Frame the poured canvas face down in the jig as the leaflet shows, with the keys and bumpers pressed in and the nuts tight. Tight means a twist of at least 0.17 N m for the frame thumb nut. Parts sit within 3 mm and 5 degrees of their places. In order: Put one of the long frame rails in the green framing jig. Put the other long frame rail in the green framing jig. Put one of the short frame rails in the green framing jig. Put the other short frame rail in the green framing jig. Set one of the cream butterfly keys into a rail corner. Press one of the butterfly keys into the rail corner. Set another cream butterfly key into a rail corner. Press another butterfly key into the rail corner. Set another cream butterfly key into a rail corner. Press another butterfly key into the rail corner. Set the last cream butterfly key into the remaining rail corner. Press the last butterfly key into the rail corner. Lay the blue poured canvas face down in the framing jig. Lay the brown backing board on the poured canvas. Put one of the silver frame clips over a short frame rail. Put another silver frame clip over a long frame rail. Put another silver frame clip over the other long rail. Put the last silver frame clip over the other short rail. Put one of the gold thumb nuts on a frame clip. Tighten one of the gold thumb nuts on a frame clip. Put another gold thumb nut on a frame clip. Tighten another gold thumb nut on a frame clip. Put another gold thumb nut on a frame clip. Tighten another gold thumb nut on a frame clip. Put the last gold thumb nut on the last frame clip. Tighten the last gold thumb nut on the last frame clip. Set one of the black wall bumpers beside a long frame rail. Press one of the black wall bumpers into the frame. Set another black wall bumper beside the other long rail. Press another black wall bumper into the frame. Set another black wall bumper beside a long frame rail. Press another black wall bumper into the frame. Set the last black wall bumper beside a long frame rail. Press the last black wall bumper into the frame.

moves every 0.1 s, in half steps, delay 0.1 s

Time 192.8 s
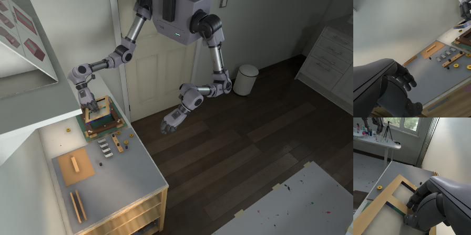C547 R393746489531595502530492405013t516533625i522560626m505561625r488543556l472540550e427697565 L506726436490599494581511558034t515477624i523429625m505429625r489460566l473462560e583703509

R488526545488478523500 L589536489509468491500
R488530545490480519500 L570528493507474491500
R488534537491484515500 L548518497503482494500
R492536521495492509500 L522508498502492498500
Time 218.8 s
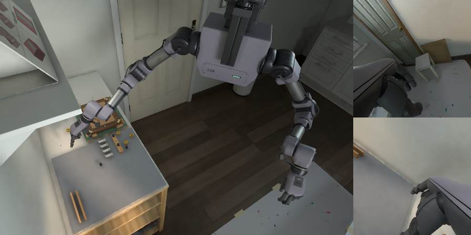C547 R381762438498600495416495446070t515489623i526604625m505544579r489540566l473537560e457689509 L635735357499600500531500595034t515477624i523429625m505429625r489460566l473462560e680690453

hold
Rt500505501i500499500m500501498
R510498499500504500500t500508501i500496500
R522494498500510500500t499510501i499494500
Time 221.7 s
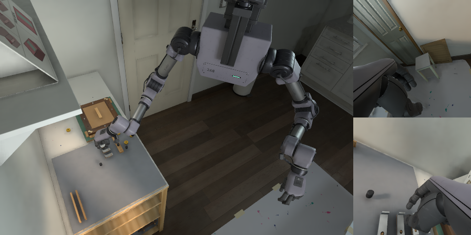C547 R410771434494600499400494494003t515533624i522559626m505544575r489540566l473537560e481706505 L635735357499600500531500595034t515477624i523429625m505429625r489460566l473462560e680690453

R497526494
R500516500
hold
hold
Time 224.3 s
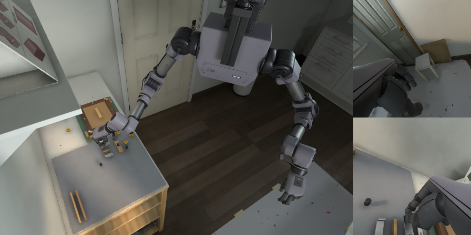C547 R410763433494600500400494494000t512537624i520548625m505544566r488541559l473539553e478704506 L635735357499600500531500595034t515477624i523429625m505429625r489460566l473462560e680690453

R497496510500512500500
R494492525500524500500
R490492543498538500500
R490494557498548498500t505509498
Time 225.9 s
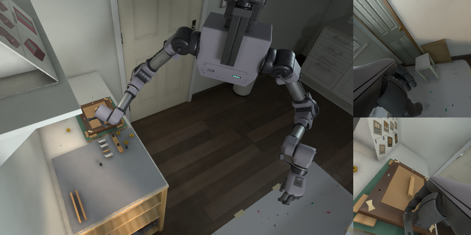C547 R402762476495600503471496595000t514539624i521550626m505545563r488543556l472540551e463693511 L635735357499600500531500595034t515477624i523429625m505429625r489460566l473462560e680690453

R492528543500538500500
R494524525500524500500
R497514510500510500500
Rt506510497i499492497
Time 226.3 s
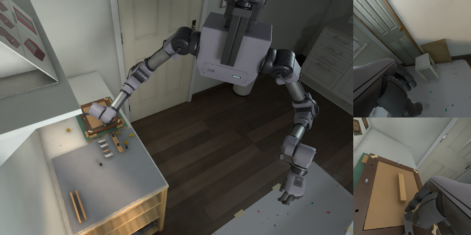C547 R400767485496600504500496600000t514539624i521550626m505545563r488543556l472540551e460692509 L635735357499600500531500595034t515477624i523429625m505429625r489460566l473462560e680690453

R500500500500500500500t504506498i499495498
Rm500500502r500499501l500500502
Rt504506498m500500503r500499502l500499502
R500498500498498502500r500499502l500499502
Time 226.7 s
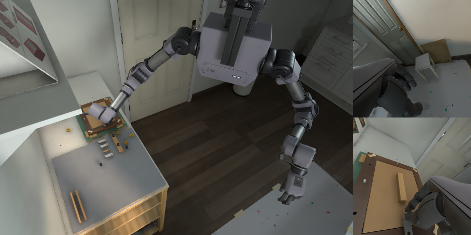C547 R400768486496600504501496600000t514539624i521551626m505545563r488542556l472540551e460692508 L635735357499600500531500595034t515477624i523429625m505429625r489460566l473462560e680690453

R502498498497496508500r500500502
R504500498495494513500
hold
hold
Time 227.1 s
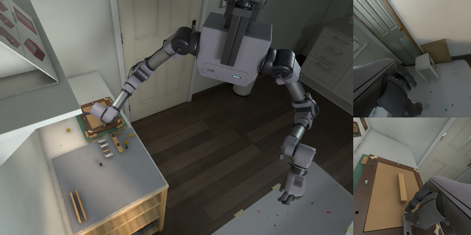C547 R400767485491600502498498600000t514539624i521551626m505545566r488542559l473539553e461691512 L635735357499600500531500595034t515477624i523429625m505429625r489460566l473462560e680690453

hold
hold
R500502500498492500500
R500502500496486502500
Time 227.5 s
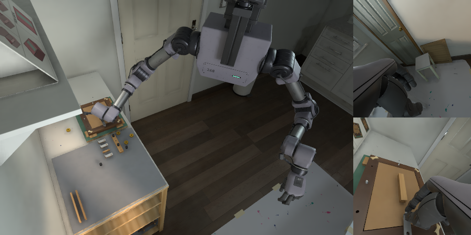C547 R400767485490599501498499600000t514539624i521551626m505545566r488542559l473539553e461691512 L635735357499600500531500595034t515477624i523429625m505429625r489460566l473462560e680690453

R500504500
R498504500
hold
R498502502
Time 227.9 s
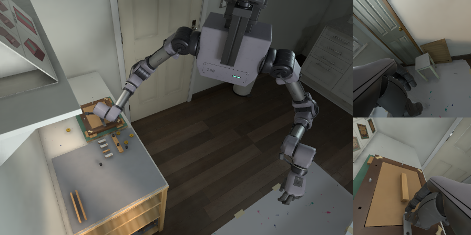C547 R400768485489599499492500600000t514539624i521551626m505545566r488542559l473539553e461691514 L635735357499600500531500595034t515477624i523429625m505429625r489460566l473462560e680690453

hold
R500500498
R500500496
R502502496
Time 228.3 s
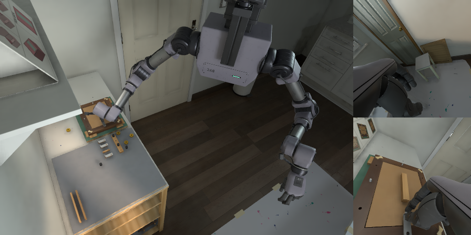C547 R400768485489599499492500600000t514539624i521551626m505545566r488542559l473539553e461691514 L635735357499600500531500595034t515477624i523429625m505429625r489460566l473462560e680690453

R504502500
hold
R502500502
R502502502
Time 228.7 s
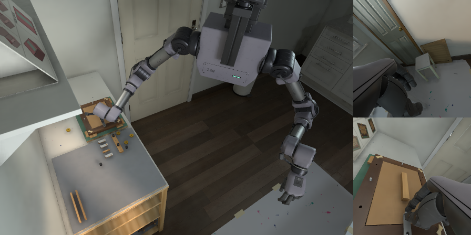C547 R400769485489599499492500600000t515539624i521551626m505545566r488542559l473539553e462692514 L635735357499600500531500595034t515477624i523429625m505429625r489460566l473462560e680690453

R498502502
R496502502
R498502500
R500502498
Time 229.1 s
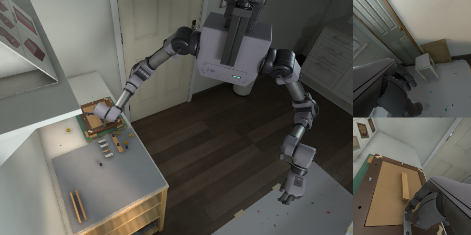C547 R400769485489599499492500600000t515539624i521551626m505545566r488542559l473539553e462692514 L635735357499600500531500595034t515477624i523429625m505429625r489460566l473462560e680690453

R500502498
R500502498
hold
hold
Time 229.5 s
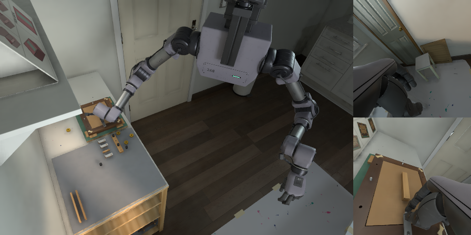C547 R400769485489599499492500600000t515539624i521551626m505545566r488542559l473539553e462692513 L635735357499600500531500595034t515477624i523429625m505429625r489460566l473462560e680690453

R500502500502500502500
R502504500504500502500
R502506500
R500506502t502504499i499495499m500499501
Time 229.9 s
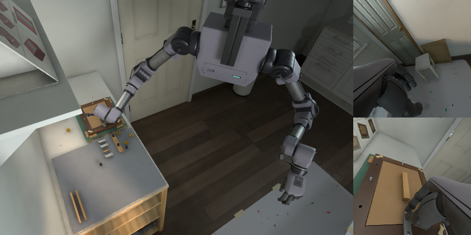C547 R400770485488599500492499600000t515539624i521551626m505545566r488542559l473539553e463693512 L635735357499600500531500595034t515477624i523429625m505429625r489460566l473462560e680690453

Rt501501500i500498500m500500501
Rt500499500i500501500m500501500
Rm500501499
Rt500499500i500501500
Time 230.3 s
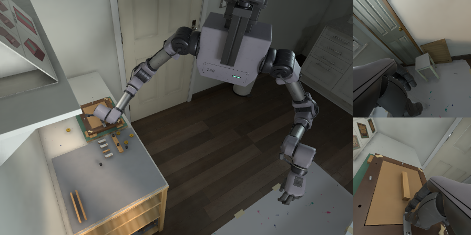C547 R400770485488599501492498600000t514538624i521552626m505545567r488542559l473539553e463693512 L635735357499600500531500595034t515477624i523429625m505429625r489460566l473462560e680690453

Rt500498500i500501500
Rt500496500i500503500
Rt500494500i500504500
hold
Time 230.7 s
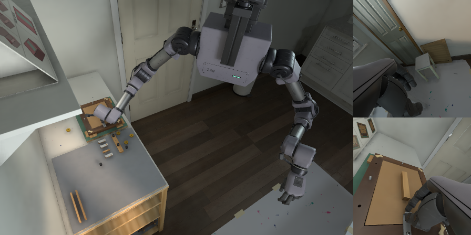C547 R400771485488599501492498600000t514536624i521554626m505545566r488542559l473539553e463693512 L635735357499600500531500595034t515477624i523429625m505429625r489460566l473462560e680690453

Rt500495500
R500500498
R500492498t501497501
R502480498
